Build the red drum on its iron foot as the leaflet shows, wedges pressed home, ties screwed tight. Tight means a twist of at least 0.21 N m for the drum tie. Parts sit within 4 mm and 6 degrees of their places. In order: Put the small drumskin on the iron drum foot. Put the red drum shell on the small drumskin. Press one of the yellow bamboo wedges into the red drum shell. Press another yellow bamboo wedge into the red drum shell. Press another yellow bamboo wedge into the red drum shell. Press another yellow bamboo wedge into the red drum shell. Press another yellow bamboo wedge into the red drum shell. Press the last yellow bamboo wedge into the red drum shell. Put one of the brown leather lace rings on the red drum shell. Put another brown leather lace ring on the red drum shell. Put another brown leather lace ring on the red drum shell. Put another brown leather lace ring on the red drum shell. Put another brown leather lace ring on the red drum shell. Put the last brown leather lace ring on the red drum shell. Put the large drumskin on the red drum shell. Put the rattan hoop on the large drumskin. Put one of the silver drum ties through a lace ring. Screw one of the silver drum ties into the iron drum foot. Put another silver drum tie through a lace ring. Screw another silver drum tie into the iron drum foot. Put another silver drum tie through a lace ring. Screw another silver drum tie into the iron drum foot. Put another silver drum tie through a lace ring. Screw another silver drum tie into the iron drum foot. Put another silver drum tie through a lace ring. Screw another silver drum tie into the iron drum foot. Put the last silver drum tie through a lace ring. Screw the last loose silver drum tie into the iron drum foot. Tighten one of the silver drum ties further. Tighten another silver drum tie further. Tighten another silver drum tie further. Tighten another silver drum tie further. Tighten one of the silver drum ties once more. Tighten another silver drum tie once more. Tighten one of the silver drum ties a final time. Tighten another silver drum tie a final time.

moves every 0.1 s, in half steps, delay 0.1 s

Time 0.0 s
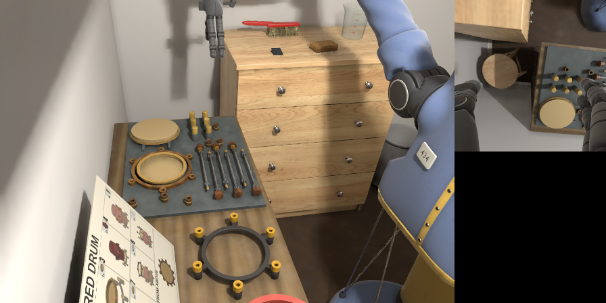C535 R489620595500600499521499402152t500408677i515590678m485590678e600530593

R504496498
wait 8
Rt500501500i500499500m500499500
Rt500509500i500491500m500491500
Rt500512500i500488500m500488500e496492493
Rt500511499i500489499m500489499
Rt500508499i500490499m500490499
R502496499t500507500i500489500m500489500
Rt500506500i500488500m500488500
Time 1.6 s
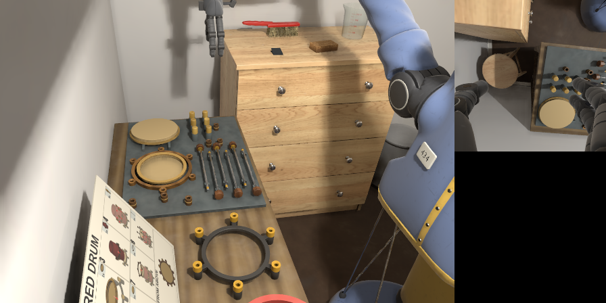C535 R489620594500600499521499402128t500423676i515574678m485574678e600529592

Rt500506500i500488500m500488500
Rt500507500i500488500m500488500
Rt500508500i500488500m500488500
Rt500508500i500488500m500488500
Rt500509500i500488498m500488498
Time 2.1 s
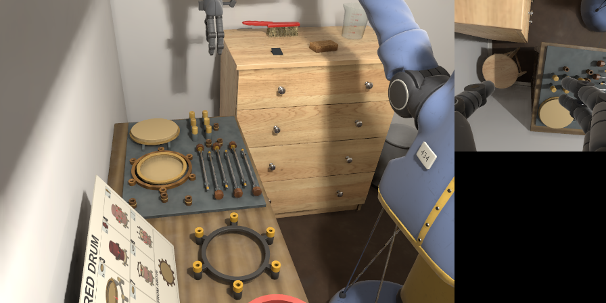C535 R489620595500600499521499402099t500434677i515555678m485555678e600529592

Rt500509500i500488492m500488492
Rt500510500i500488487m500488487
Rt500510500i500488485m500488485
Rt500510498i500489490m500489490
Rt500512490i500489495m500489495
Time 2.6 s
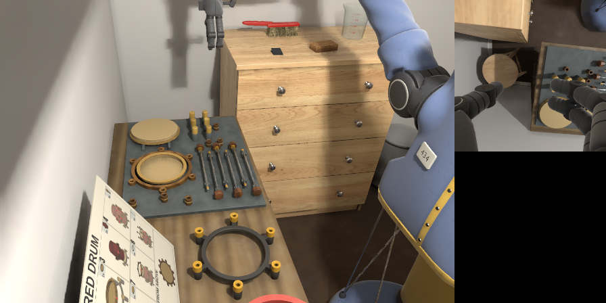C535 R489620595500600499521499402064t500448677i515535663m485535663e600529592

Rt500512485
Rt500511485
Rt500510491
Rt500508496
Rt500507499
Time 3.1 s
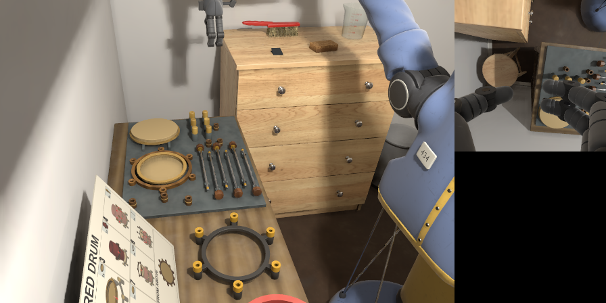C535 R489620595500600499521499402037t500467659i515526660m485526660e600529592

Rt500495503i500499499m500499499
Rt500501500i500496498m500496498
Rt500503499i500499500m500499500
Ri500501500m500501500
Ri500502501m500502501
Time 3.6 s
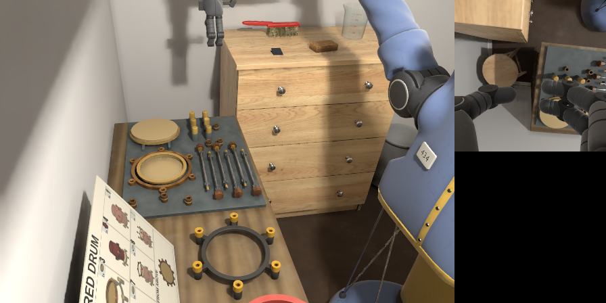C535 R489620595500600499521499402031t500471659i515524660m485524660e600529592

hold
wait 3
R504494498
R505492497
hold
hold
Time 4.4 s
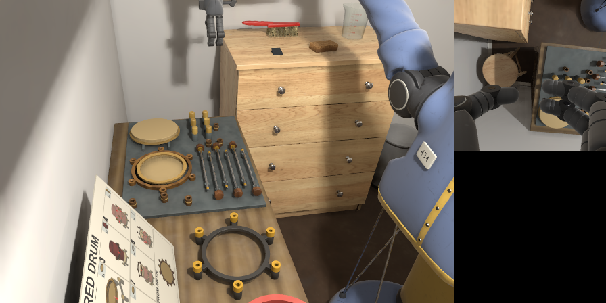C535 R489620594500600499521499402030t500473658i515526660m485526660e600528592

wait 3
R504496498
R504498500
R505498502
R506498504498502501500
R509498504
R510498506499502503500
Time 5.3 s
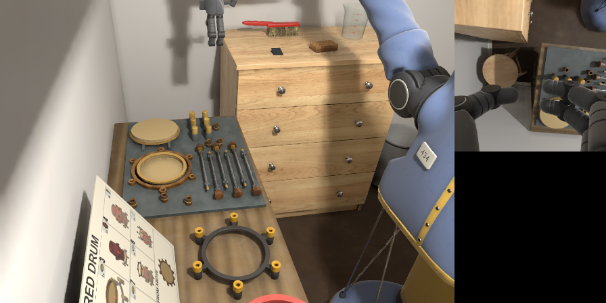C535 R490620595500600499520499402030t500473658i515526660m485526660e601529593

R510498506
R511500508498502501500e503506505
R511500508
R512500510498504501500
R514500509496504502500
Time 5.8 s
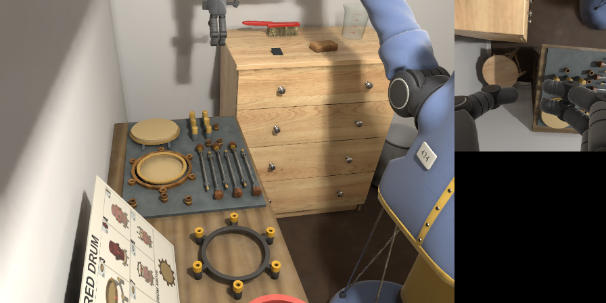C535 R492621598499600498519498402030t500473658i515526660m485526660e605530595

R514504511
R515504512498502501500
R514504511496504502500
R514504511496504502500e514514513
R515506512496504502500
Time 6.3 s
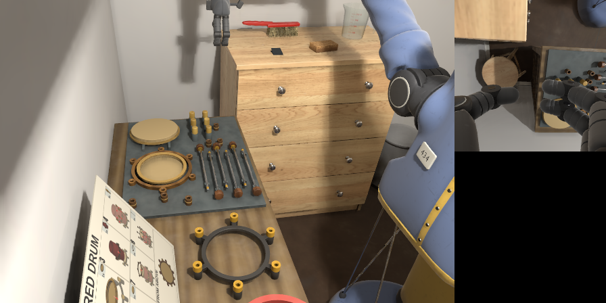C535 R495623601497600494515495401030t500473658i515526660m485526660e609534599

R517506511496504502500
R518508513496504502500
R518510513496504502500
R517510511496504502500
R516512510496504502500
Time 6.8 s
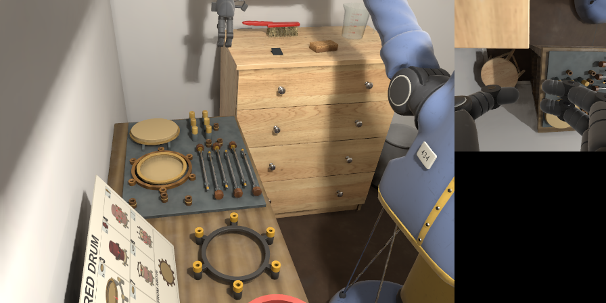C535 R499625605495599491512491401030t500473658i515526660m485526660e615539603

R516512510495504503500
R519514511494504501500
R518516509494504501500
R515518508495504503500
R515518508495502503500
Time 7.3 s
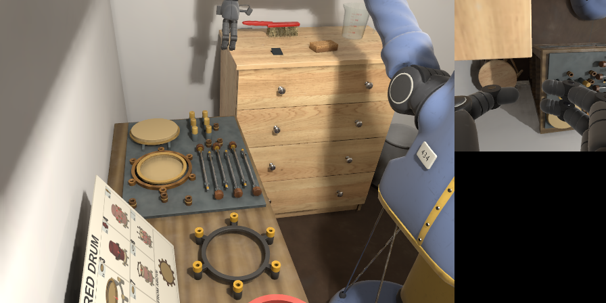C535 R503630608493599486508486401030t500473658i515526660m485526660e620546608

R515518508494502501500
R513520504494504501500
R513522503492504502500
R513522500492504502500
R511522499493502504500
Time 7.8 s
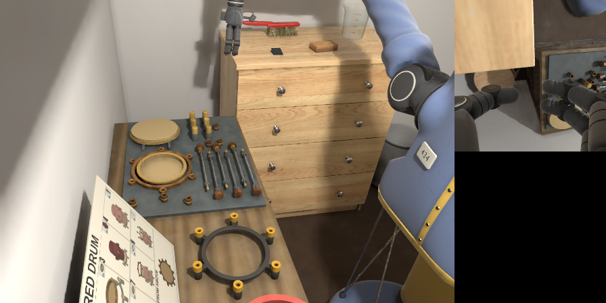C535 R506637610490597479506480402030t500473658i515526660m485526660e625553612

R510524497495502503500e507542519
R509526495494502501500e506546520
R508528494492502502500e503544519
R504528491492502502500e502544517
R503526489492502502500e501544515
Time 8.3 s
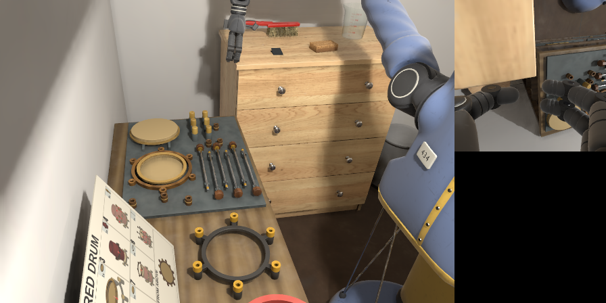C535 R508644609488596473504473404030t500473658i515526660m485526660e628563617

R504534487491500500500t500500501e499548516
R505536484489502501500e502550517
R504534482489504501500e504550516
R503534480487504502500t500499501e503550514
R502534479487504502500e505548513
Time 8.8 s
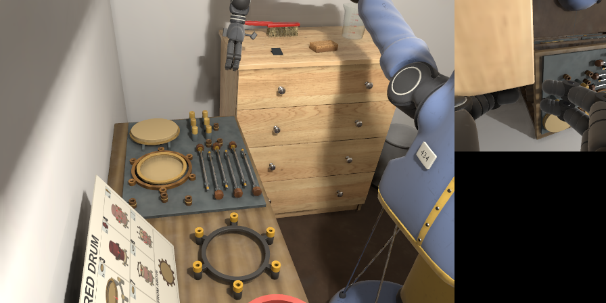C535 R507652605487594467506468405030t500473659i515526660m485526660e627574620

R501538475486506503500e507552514
R497530472487508505500e509552513
R493524470488506504500e501548511
R490522467488504504500e497542508
R486522464488502504500t500501500e495540507
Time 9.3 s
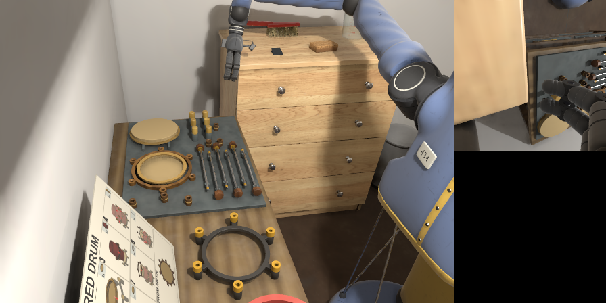C535 R505660598486590459507460409031t500472659i515526660m485526660e626587623

R485520463491498505500e489538505
R482518460493498504500e484536504
R482516460492498502500e479540504
R483514457492496502500e477540503
R481512454493494504500e476534501
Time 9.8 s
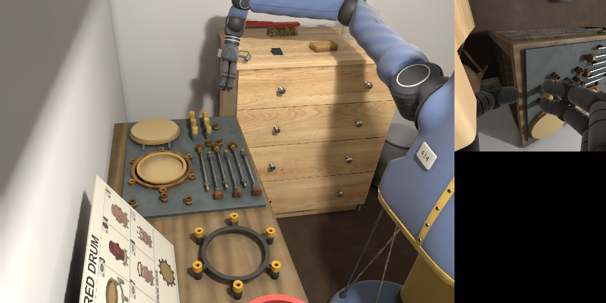C535 R500666588485586452509453412030t500473659i515526660m485526660e622597624

R481510454495494503500e476532501
R478508453495494503500e470532499
R478506453495494503500e470526498
R477504451495494503500e467528497
R478500448495494503500e466526495
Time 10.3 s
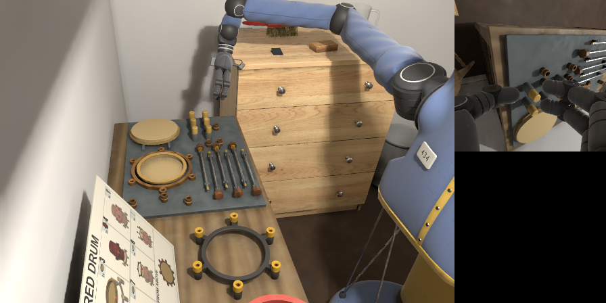C535 R494669576486583447515449416030t500473659i515526660m485526660e615605624

R477498447495494503500e466522495
R478496448496494502500e464518496
R478494448497494504500e465516493
R478492448497494504500
R478490448497492504500
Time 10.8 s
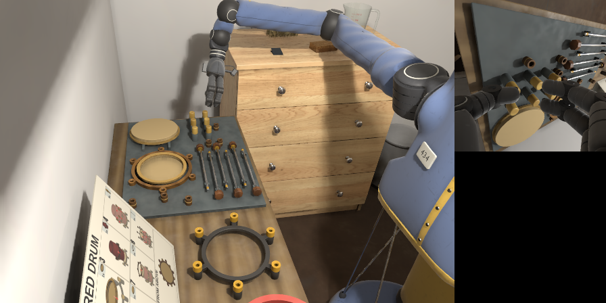C535 R487670562487581443521446418030t500473659i515526660m485526660e606609622

R478488448497492504500
R480486447497492504500
R480484447497492504500
R481482449499494503500
R482480451500494504500
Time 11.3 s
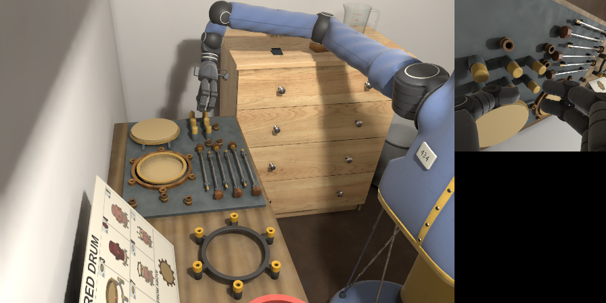C535 R481667548490580441528445421030t500473659i515526660m485526660e595611620

R481480449500492504500
R481482449502492504500
R481484449501492502500
R483484448503492501500e460486484
R481488445505492502500e462458483
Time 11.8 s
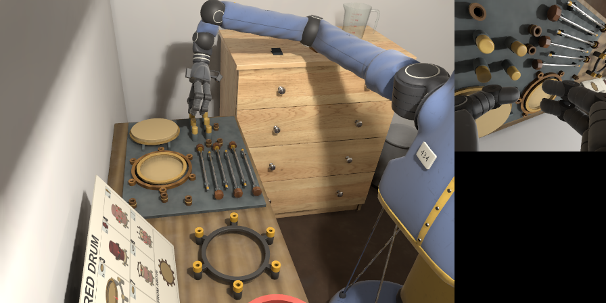C535 R475663535492580441535446423030t500473659i515526660m485526660e585613616

R477488438508492503500e452454477
R470496423510490502500e436450468
R464500413513488500500e417450457
R462502412515488499500e412442451
R465508419518488500500e415446449
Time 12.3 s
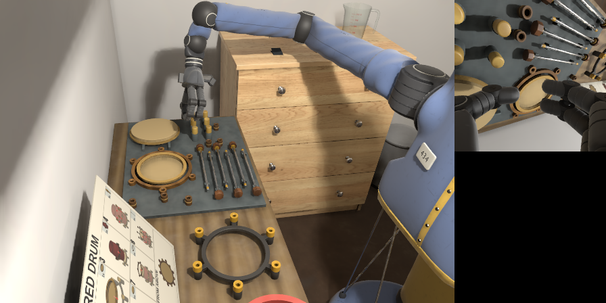C535 R469663522496583444540450423030t500473659i515526660m485526660e571603609

R473512439518492500500e432458456
R481510454515494499500e443464459
R483510462513494500500e449470461
R482510464516494501500e450468460
R483508466516496501500e455464460
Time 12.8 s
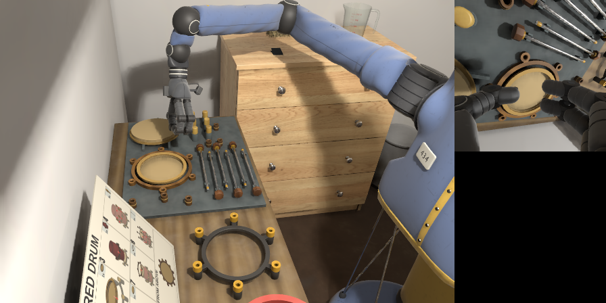C535 R462667509501590457545461420030t500473659i515526660m485526660e555593598

R483506471516496501500e459460460
R484504477516496501500e461460459
R485500479517496503500e464464460
R486498482515498503500e469462462
R486498485515498503500e471460461
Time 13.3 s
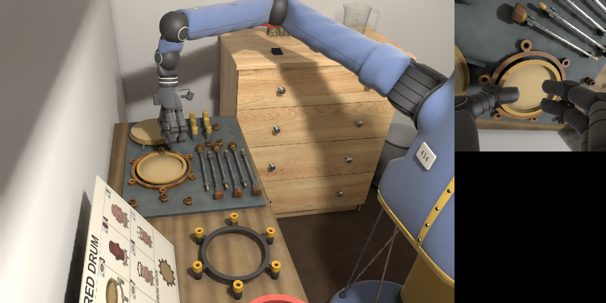C535 R457670502502596471549473417030t500473659i515526660m485526660e545582587

R485496488515498503500e473460460
R486496491515498503500e473464460
R487492493515498503500e476466463
R487490496515498503500e479464464
R487490500515498503500e481464463
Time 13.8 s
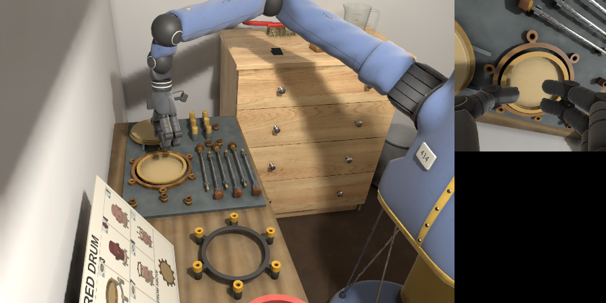C535 R453670500500599484551486415030t500473659i515526660m485526660e539571578

R487488500515500503500e484464463
R487488502513500504500e486464464
R487486502513500504500e488468468
R488484504513500504500e489472470
R490484503513500504500e489474470
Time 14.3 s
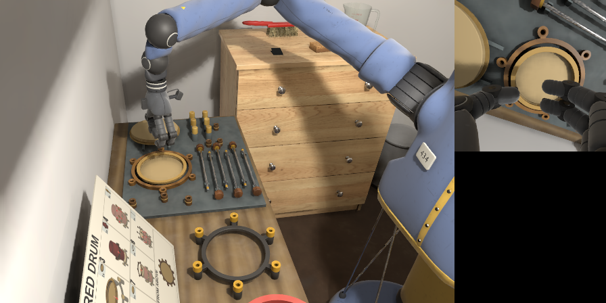C535 R448667501497600496552498414030t500473659i515526660m485526660e536561569

R491484505512500505500e489474470
R489484505511500503500e493474472
R490484507511500503500e493476474
R492484506509500504500e494478476
R494484505509500504500e494482479
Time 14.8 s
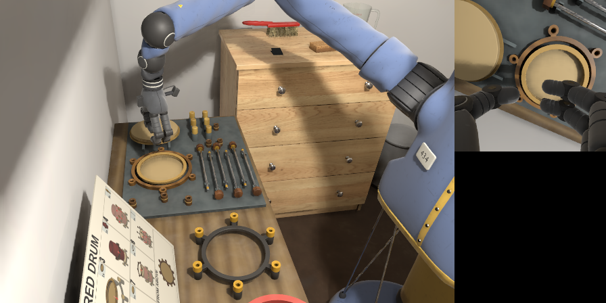C535 R445664503494600506552508415030t500473659i515526660m485526660e535553562

R494484505509500504500e494484479
R494486505508500503500e494486480
R494486505508500503500e494488480
R496486505506500504500e496488484
R497488504505500502500e495492487
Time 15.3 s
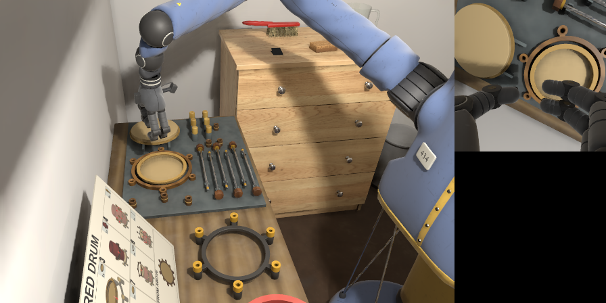C535 R443661506491599513551516416030t500473659i515526660m485526660e535548557

R497488504505500502500e495494487
R497490504e497494490
R498490501503500501500
hold
R502496499501500502500
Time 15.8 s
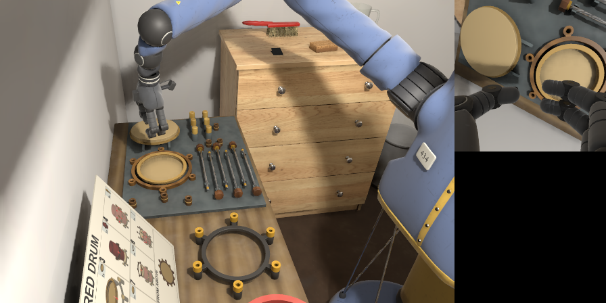C535 R441659507490598516551519416030t500473659i515526660m485526660e535546555

hold
hold
hold
R504518498
R504540498
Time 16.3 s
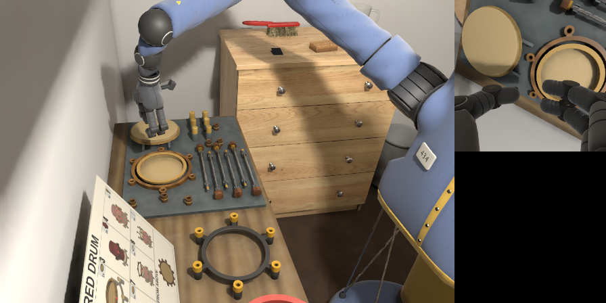C535 R441659507490598516551519416030t500473659i515526660m485526660e535546556

R502556499
R501556497e482530500
R502548499e487524502
R501532497
R504514498
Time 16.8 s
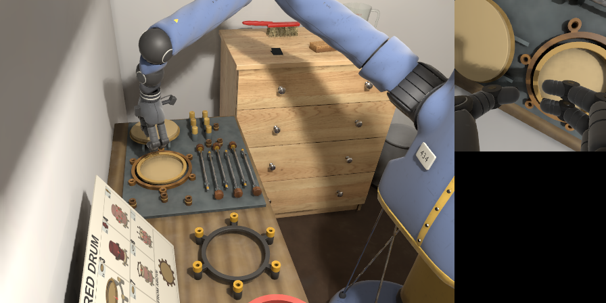C535 R441674507490598517551519416030t500473659i515526660m485526660e531552556

R504502498
hold
hold
R502512499
R502528499497500499500
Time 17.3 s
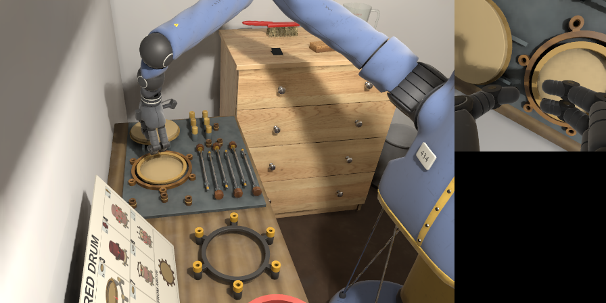C535 R442675507490598516551519416030t500473659i515526660m485526660e531553556

R503538501e486542512
R503536501e487550518
R504534500e486544512
R504530500
R504516498
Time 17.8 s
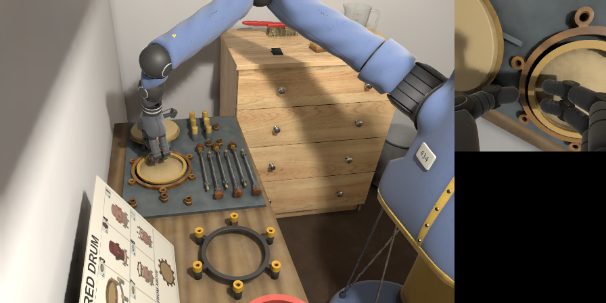C535 R442686507491598515551518416030t500473659i515526660m485526660e528562559

hold
hold
hold
Rt500504500i500496500m500496500
Rt500505500i500495500m500495500
Ri500495500m500495500
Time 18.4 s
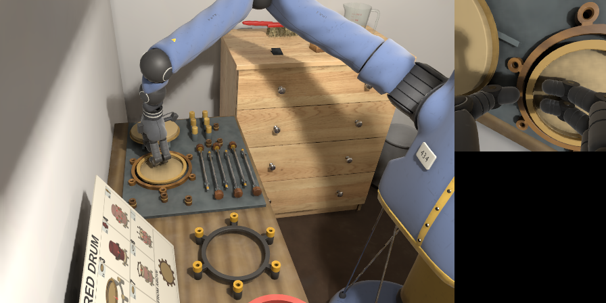C535 R442687507490598515551518416026t500475659i515524660m485524660e528563559

Rt500503500i500495500m500495500
Rt500503500i500495500m500495500
Ri500495500m500495500
Rt500503500i500495500m500495500
Rt500504500i500495500m500495500
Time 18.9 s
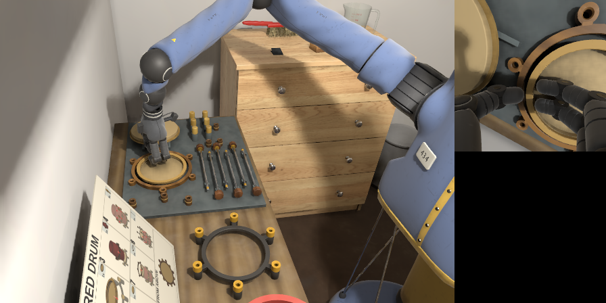C535 R442687507490598515551518416014t500480659i515516660m485516660e528563559

Rt500504500i500495500m500495500
Rt500504499i500495500m500495500
Rt500505499i500495500m500495500
Rt500501499i500499500m500499500
Rt500506496i500495497m500496497
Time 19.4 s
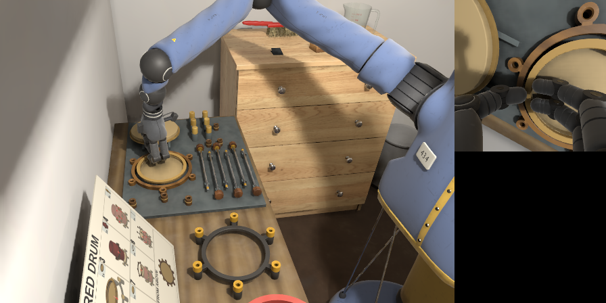C535 R442687507490598515551518416006t500483660i515512661m485511661e528563559

Rt500511492i500491494m500492494
Rt500515490i500488493m500489493
hold
R502496499t500516490i500487493m500487493
R502488499
R502478499
R502470499
R504468498
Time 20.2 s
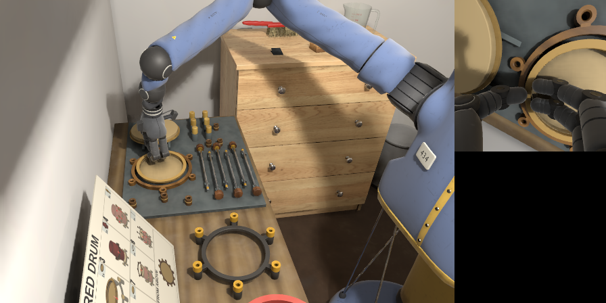C535 R442684507490598515551518416005t500484660i515512662m485512661e529561560

R504466498
R501466497
R501468497
R502474499
Ri500486491
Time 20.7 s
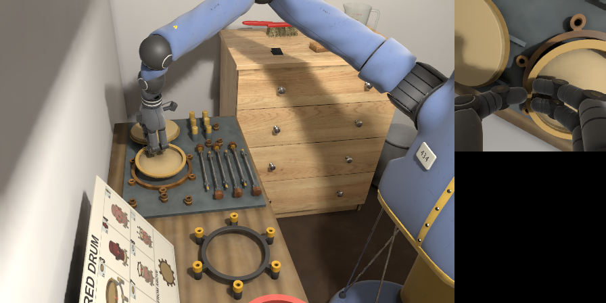C535 R442677507490598515551518416005t500484659i515512662m485512661e531558560

R502494499
R502496499
hold
R506496495
R519494475499500498500e497494490
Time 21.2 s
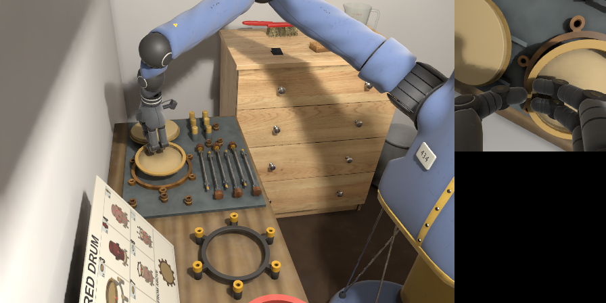C535 R442676507490598515551518416005t500484659i515512662m485512661e531558560

R534490453
R549486430499500498500
R558486416497500499500
R563488412496502497500e488494477
R564490409496500497500t500514491m500486491e487488471
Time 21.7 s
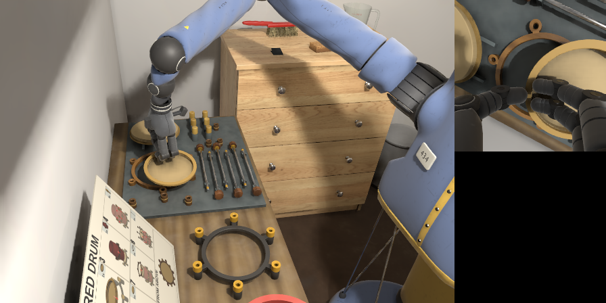C535 R454674489491599514551516415005t500484659i515512662m485512661e529555555

R563492407496500497500e485490467
R562494410496500497500e484492465
R562494410496500497500e482496464
R564494409496500497500e480496461
R564496409496500497500e480496456
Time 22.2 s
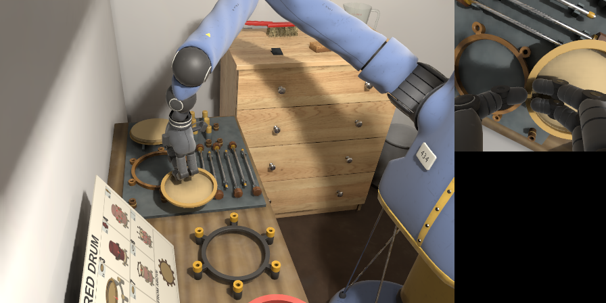C535 R471673464492599512551514415005t500484659i515512662m485512661e525551544

R564498411495500496500e481496454
R564498409
R562498410496500497500
R564498409496500497500e479498446
R564496411496500497500e482496442
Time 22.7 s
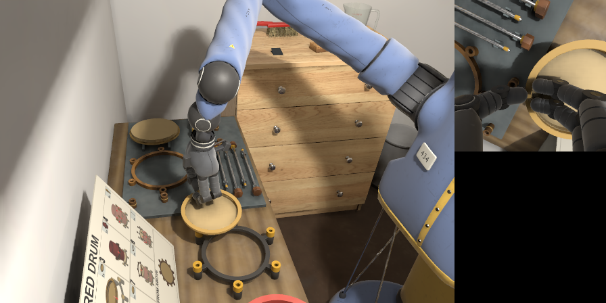C535 R487673440494599510551511415005t500484659i515512662m485512661e520549529

R564496411496500497500e482498439
R558500416496500497500e482502442
R541512441
R523522466t500514492i500485490
R509518486
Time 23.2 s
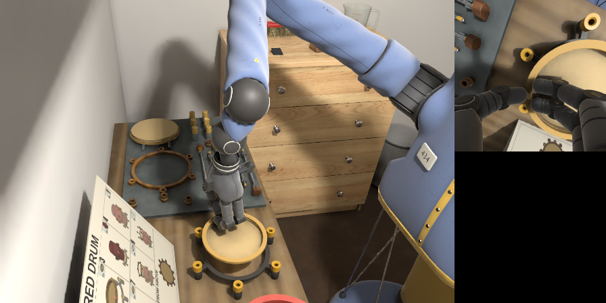C535 R500676422495600509551510415005t500484659i515512662m485512661e515549515

R503504496497500499500
hold
hold
R504508498
R505518497
